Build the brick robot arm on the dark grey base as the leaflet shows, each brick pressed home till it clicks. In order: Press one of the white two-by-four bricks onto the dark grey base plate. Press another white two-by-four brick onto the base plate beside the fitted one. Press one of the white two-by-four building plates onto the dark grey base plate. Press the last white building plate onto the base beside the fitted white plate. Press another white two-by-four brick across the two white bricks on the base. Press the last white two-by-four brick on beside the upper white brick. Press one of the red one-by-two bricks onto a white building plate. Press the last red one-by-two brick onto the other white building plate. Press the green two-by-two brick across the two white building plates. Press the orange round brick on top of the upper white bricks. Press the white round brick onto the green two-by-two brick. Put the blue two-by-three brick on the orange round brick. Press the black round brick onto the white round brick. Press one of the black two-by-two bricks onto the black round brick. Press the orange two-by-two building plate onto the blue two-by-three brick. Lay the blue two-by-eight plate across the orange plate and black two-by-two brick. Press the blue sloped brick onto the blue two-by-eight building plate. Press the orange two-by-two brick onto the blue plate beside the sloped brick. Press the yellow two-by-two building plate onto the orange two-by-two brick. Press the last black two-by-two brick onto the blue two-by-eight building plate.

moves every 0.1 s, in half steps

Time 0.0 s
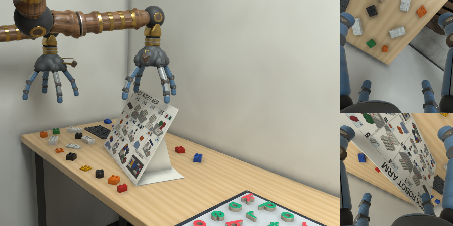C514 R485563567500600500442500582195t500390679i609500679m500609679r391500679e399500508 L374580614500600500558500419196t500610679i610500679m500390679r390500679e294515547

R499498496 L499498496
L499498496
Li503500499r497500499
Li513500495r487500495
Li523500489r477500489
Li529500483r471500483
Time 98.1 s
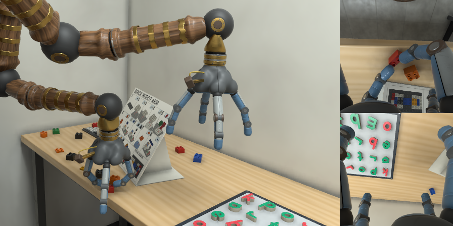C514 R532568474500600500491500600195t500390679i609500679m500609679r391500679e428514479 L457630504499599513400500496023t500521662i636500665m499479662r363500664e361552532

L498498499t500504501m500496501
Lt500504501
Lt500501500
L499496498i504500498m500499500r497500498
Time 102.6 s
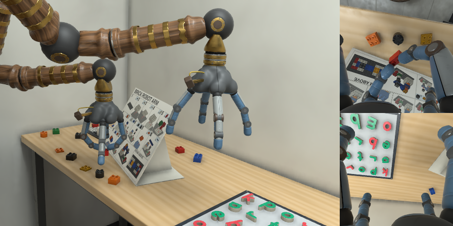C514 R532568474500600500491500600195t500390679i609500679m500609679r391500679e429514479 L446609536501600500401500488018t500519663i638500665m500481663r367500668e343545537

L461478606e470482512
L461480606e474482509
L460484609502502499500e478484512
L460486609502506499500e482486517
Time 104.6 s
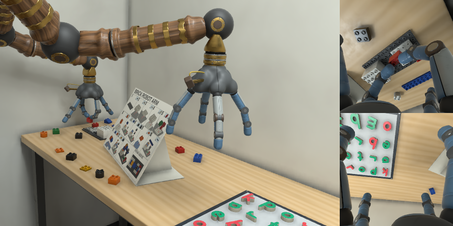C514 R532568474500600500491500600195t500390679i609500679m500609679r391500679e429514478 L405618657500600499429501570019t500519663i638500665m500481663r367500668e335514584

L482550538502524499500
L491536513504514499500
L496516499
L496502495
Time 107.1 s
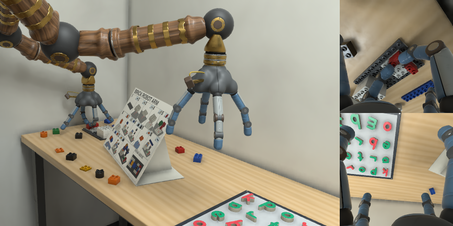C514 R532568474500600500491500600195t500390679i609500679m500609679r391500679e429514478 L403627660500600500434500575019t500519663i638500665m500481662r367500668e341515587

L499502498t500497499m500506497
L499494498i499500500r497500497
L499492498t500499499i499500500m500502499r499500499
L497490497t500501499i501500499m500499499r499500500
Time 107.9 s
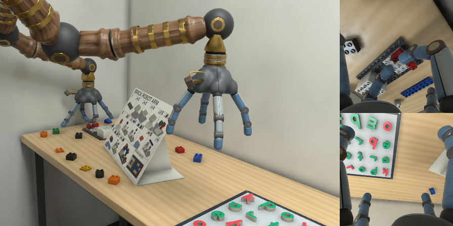C514 R532568474500600500491500600195t500390679i609500679m500609679r391500679e429514478 L403622659500600500431500572022t500521663i636500666m500480662r366500667e337514586

L464470437500454500500t500504500i506500495r490500492e453524436
L449470413500440500500i506500495r493500494
L444474403499436498500r496500496e442526404
L444478403498436499500i504500496r498500498e448516409
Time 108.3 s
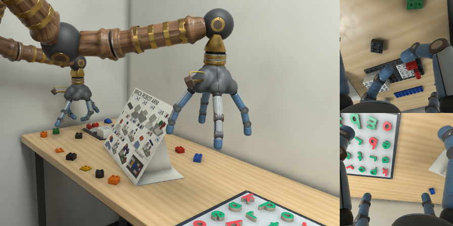C514 R531568474500600500491500600195t500390679i609500679m500609679r391500679e429514478 L393616642501600502407500538029t500524663i643500660m500476663r357500660e324519567

L444484401492436502500r497500497
L443486398486434502500i503500497
L441490400479432500500i505500496r495500496
L440492404472434497500
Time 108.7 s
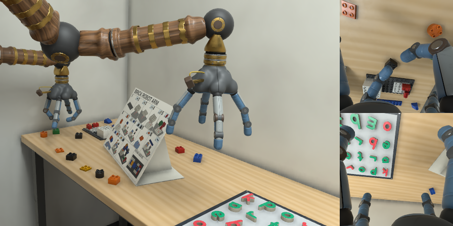C514 R532568474500600500491500600195t500390679i609500679m500609679r391500679e429514478 L380612621502600494401501487029t500524663i643500660m500476663r357500660e316524544

L454500425471446493500i503500497r497500497e489506451
L468504453475462492500e493500481
L483504476482480495500
hold
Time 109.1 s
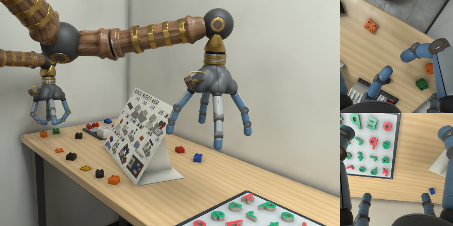C514 R531568474500600500491500600195t500390679i609500679m500609679r391500679e429514479 L374613609510597480409501457029t500524663i646500657m500476663r354500657e314526535

hold
hold
hold
L497500497500498500500
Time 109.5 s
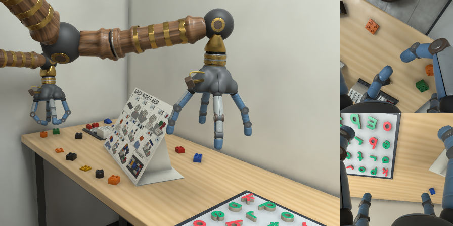C514 R532568474500600500491500600195t500390679i609500679m500609679r391500679e429514479 L374613609510597478409500458029t500524663i646500657m500476663r354500657e314526535

L500504500
L510514506500500500500
L517522510
L520528511
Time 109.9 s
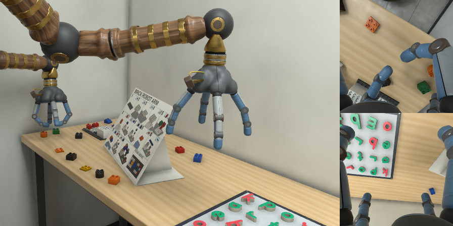C514 R531568474500600500491500600195t500390679i609500679m500609679r391500679e429514478 L376616610511597478410500457029t500524663i646500657m500476663r354500657e316527537

L513528509
L507524502
L506518498
L514508498
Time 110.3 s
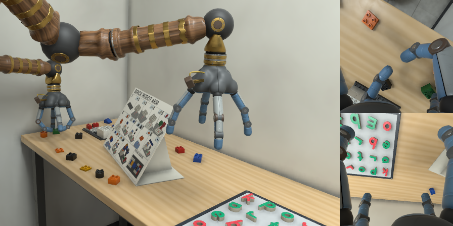C514 R532568474500600500491500600195t500390679i609500679m500609679r391500679e429514478 L379622611510597478410500457029t500524663i646500657m500476663r354500657e319529539

L523500502
L532498502r501500501
L534500501
L534500501
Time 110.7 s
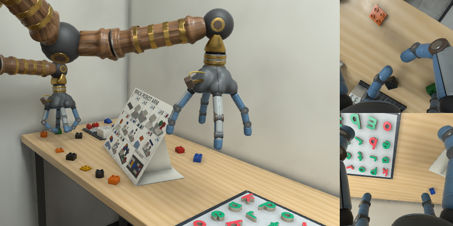C514 R532568474500600500491500600195t500390679i609500679m500609679r391500679e429514478 L385622612510597478410500457029t500524663i646500657m500476663r354500657e322531542

L535498501
L535498501
L534498501
L534498501
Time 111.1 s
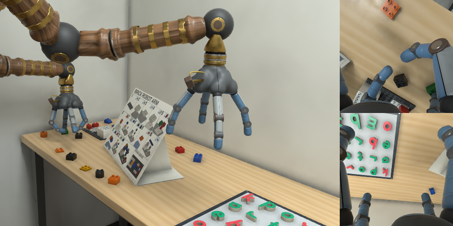C514 R532568474500600500491500600195t500390679i609500679m500609679r391500679e429514478 L393622613510597478410500457029t500524663i646500657m500476663r354500657e326533545

L534500501
L534500501
L532498502
L529498500
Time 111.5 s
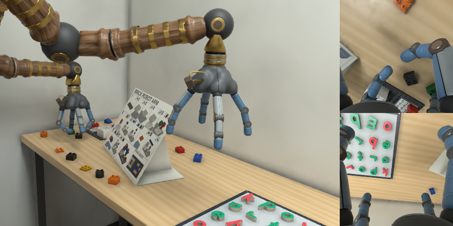C514 R532568474500600500491500600195t500390679i609500679m500609679r391500679e429514478 L401622614510597478410500457029t500524663i646500657m500476663r354500657e331535548

L523498500
hold
hold
hold
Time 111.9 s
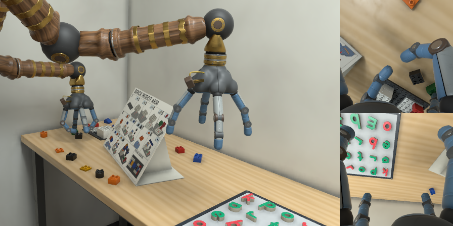C514 R532568474500600500491500600195t500390679i609500679m500609679r391500679e429514478 L404622614510597478410500457029t500524663i646500657m500476663r354500657e332536549

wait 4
L498498499
hold
hold
L499486498
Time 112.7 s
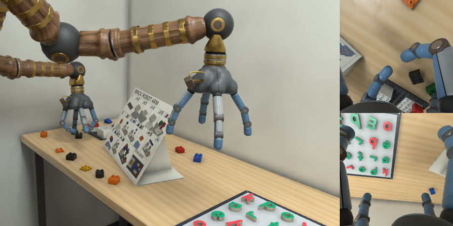C514 R532568474500600500491500600195t500390679i609500679m500609679r391500679e429514478 L404622614510597478410500457029t500524663i646500657m500476663r354500657e332535549

L499474498502500501500
L497468497512500505500
L498468494522500511500
L500474494527500513500
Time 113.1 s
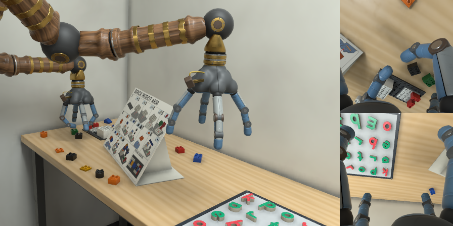C514 R532568474500600500491500600195t500390679i609500679m500609679r391500679e429514478 L404616614505599490410500457029t500524663i646500657m500476663r354500657e329534546

L499482498527504513500t500503500m500497500
L494482516517518508500t500505500m500495500
L484482540506534500500
L470494573500552500500
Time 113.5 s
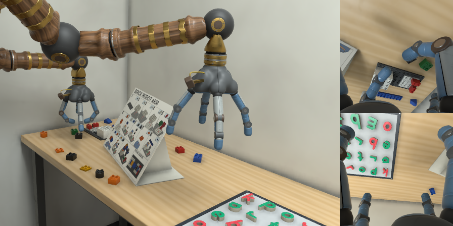C514 R532568474500600500491500600195t500390679i609500679m500609679r391500679e429514478 L402612621500600500403500475038t500529663i646500657m500471663r354500657e325530549

L461508598500566500500t500501500
L459518605499570498500
L459522601501568498500
L469522575502554499500
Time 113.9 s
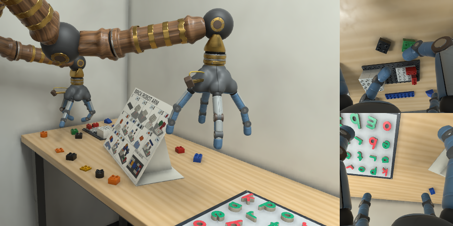C514 R531568474500600500491500600195t500390679i609500679m500609679r391500679e429514479 L393617644500600499404500526039t500530663i646500657m500471663r354500657e324518569

L481518545502536499500
L490510517504518499500
hold
hold
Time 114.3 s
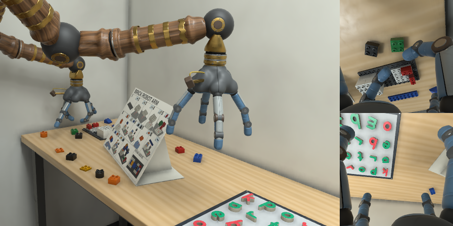C514 R532568474500600500491500600195t500390679i609500679m500609679r391500679e429514478 L392619648500600500408500538039t500530663i646500657m500471663r354500657e325515574

hold
hold
hold
L499500498
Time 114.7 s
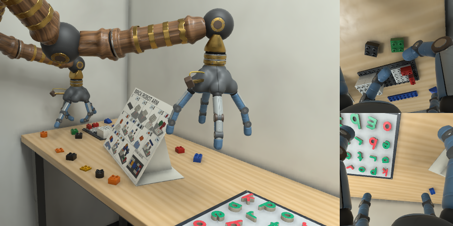C514 R532568474500600500491500600195t500390679i609500679m500609679r391500679e429514478 L392619648500600501407500538039t500530663i646500657m500471663r354500657e325515574

L499500496
hold
hold
hold
L493510498499496498500
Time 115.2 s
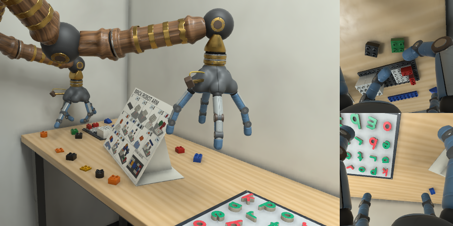C514 R532568474500600500491500600195t500390679i609500679m500609679r391500679e429514478 L392620647500600501407500538039t500530663i646500657m500471663r354500657e325515574

L486524495499494498500
L482532495500492500500
L482532497500492500500
L489528497
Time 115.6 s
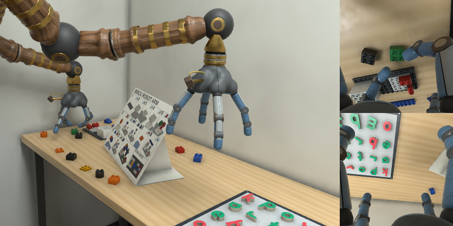C514 R532568474500600500491500600195t500390679i609500679m500609679r391500679e429514478 L389626647500600500405500532039t500530663i646500657m500471663r354500657e326518572

L495522497
L499512498
hold
hold
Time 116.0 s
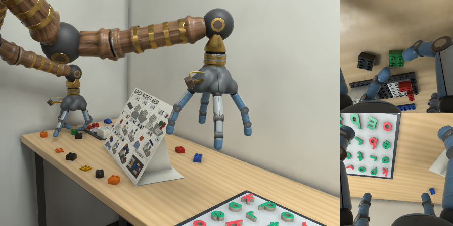C514 R532568474500600500491500600195t500390679i609500679m500609679r391500679e429514478 L388630647500600500405500532039t500530663i646500657m500471663r354500657e327519572

Lt500497500m500503500
Lt500492500m500508500
Lt500488500m500512500
Lt500488500m500512500
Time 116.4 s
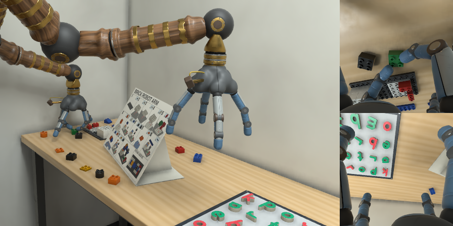C514 R532568474500600500491500600195t500390679i609500679m500609679r391500679e429514478 L388630647500600500405500532025t500522664i646500657m500477664r354500657e327519572

Lt500500499i498500501m500502498r501500501
Lt500500497i496500503r504500503
Li496500504r505500504
Lr504500504
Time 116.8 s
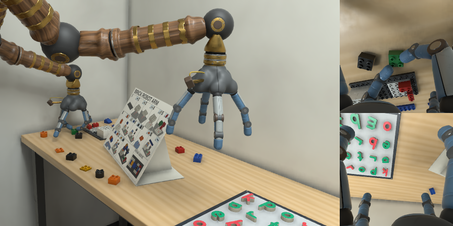C514 R532568474500600500491500600195t500390679i609500679m500609679r391500679e429514478 L388630647500600500405500532025t500522663i643500660m500478663r358500661e327519572

Li496500503m500501499r503500502
Li499500501
hold
Li499500501
Li500501500
L498498499
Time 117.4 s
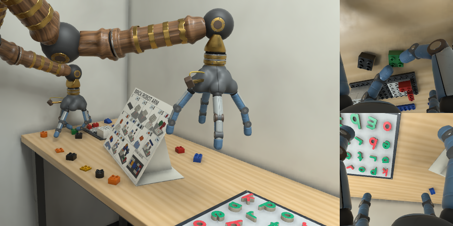C514 R532568474500600500491500600195t500390679i609500679m500609679r391500679e429514478 L388630647500600500405500532026t500522663i641500662m500477663r361500663e327519572

L498496499
L498496499
hold
hold
L504472501500496500500i499499500m500503499r502500502
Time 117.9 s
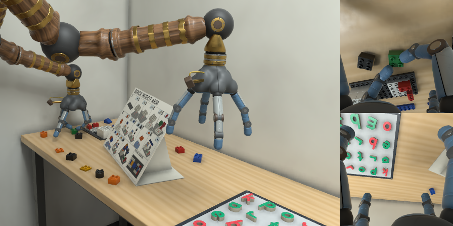C514 R532568474500600500491500600195t500390679i609500679m500609679r391500679e429514478 L388630647500600500405500532026t500522663i642501661m500477663r361500663e327519572

L516446506500492500500t500498499i498499501
L545432519500488500500i497499503r504500503
L573432532500480500500i494500505r504500503
L592456541500476500500i493500505r504500503
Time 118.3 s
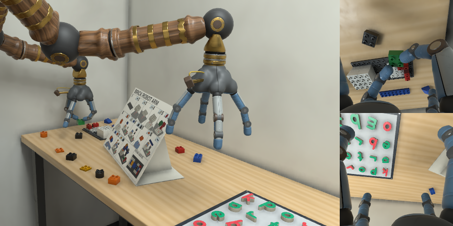C514 R531568474500600500491500600195t500390679i609500679m500609679r391500679e429514478 L398616652500600500402500522025t500522663i638500664m500477663r364500665e330517577

L595486542500476500500i497500502
L568516529500482500500i499500501
L533532514502488499500i499500501r501500501
L509522502
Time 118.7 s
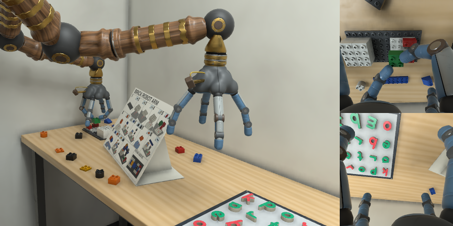C514 R532568474500600500491500600195t500390679i609500679m500609679r391500679e429515479 L413619659500600499400500508025t500522663i635500667m500477663r367500667e343519586

Li501500499
L495498497i501500499
L498500499
Li498500501
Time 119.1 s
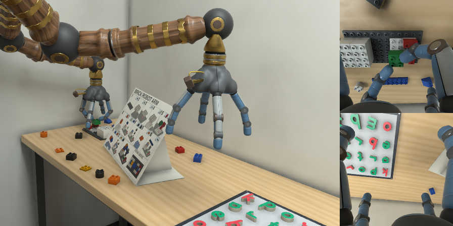C514 R531568474500600500491500600195t500390679i609500679m500609679r391500679e429515478 L413619658500600500400500507025t500522663i634500667m500477663r367500668e344519585

L499500498500502500500
L497502497500504500500
L495510495
L496518495
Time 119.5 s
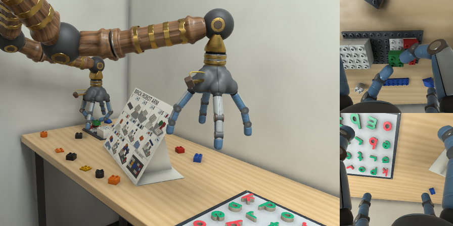C514 R532568474500600500491500600195t500390679i609500679m500609679r391500679e429515478 L413621658500600500400500509025t500522663i632500668m500477663r367500668e344519585

L497520497
L498518499
L498512501
L499504498
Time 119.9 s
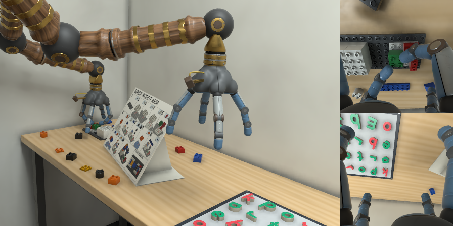C514 R532568474500600500491500600195t500390679i609500679m500609679r391500679e429515478 L413625658500600500400500509025t500522663i632500668m500477663r367500668e346521585

L498500499
L495500497
hold
L499500496
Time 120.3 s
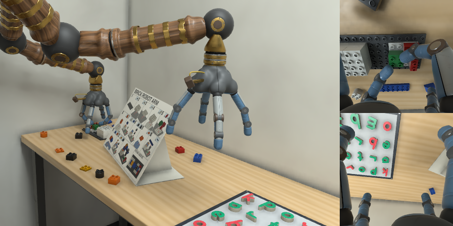C514 R532568474500600500491500600195t500390679i609500679m500609679r391500679e429515478 L413626658500600500400500509025t500522663i632500668m500477663r367500668e346521585

L499504496
L499508498
L499508498
hold
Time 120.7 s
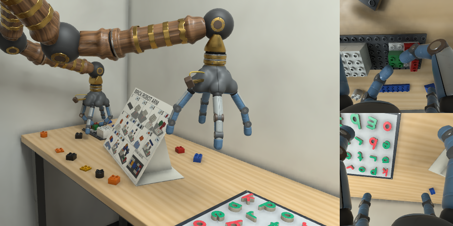C514 R532568474500600500491500600195t500390679i609500679m500609679r391500679e429514478 L413626658500600500400500509026t500522662i632500668m500477663r367500668e346521585

hold
L497498497
L499490496
L499490498
L500492500
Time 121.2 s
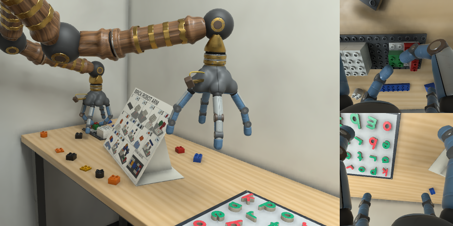C514 R532568474500600500491500600195t500390679i609500679m500609679r391500679e429515479 L413626658500600500400500509025t500522663i632500668m500477663r367500668e346521585

L502496499
L502498499
L498498499
L496498499
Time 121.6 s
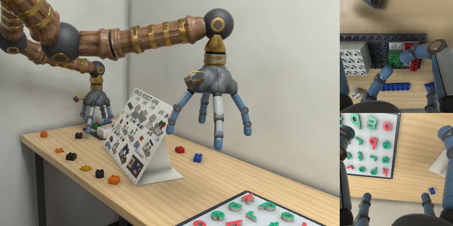C514 R532568474500600500491500600195t500390679i609500679m500609679r391500679e429515478 L413626659500600500400500509025t500522663i632500668m501477663r367500668e346521585

L497500497
hold
hold
L500500500
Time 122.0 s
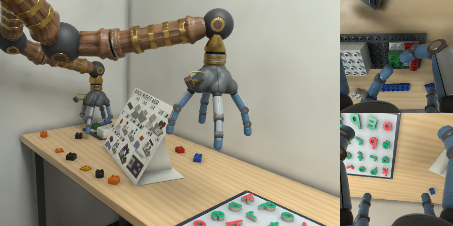C514 R532568474500600500491500600195t500390679i609500679m500609679r391500679e429515478 L413626659500600500400500509025t500522663i632500668m500477663r367500668e346521585

L499504498
L499508496
hold
hold
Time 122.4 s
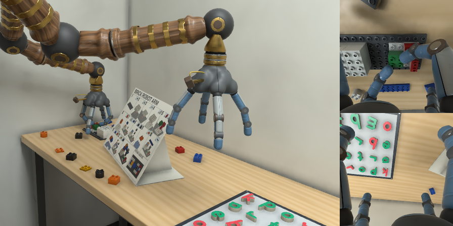C514 R532568474500600500491500600195t500390679i609500679m500609679r391500679e429514478 L413626659500600500400500509026t500522662i632500668m500477663r367500668e346521585

L499498496
L499490496
L499490498
L500492500
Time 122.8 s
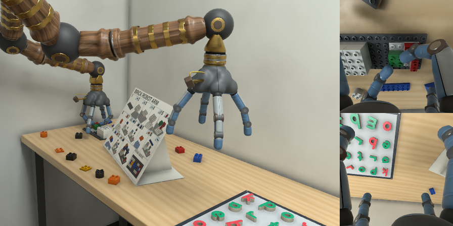C514 R532568474500600500491500600195t500390679i609500679m500609679r391500679e429515479 L413626659500600500400500509025t500522663i632500668m500477663r367500668e346521585

L500496500
L500498500
L498500499
hold
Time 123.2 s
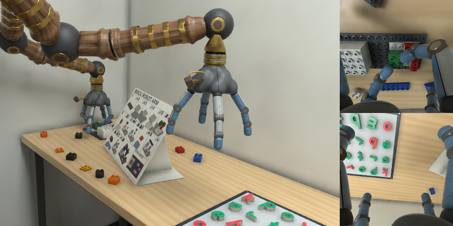C514 R532568474500600500491500600195t500390679i609500679m500609679r391500679e429515478 L413626659500600500400500509025t500522663i632500668m500477663r367500668e346521586

L497498497
L499498496
hold
L501500498
L499504498
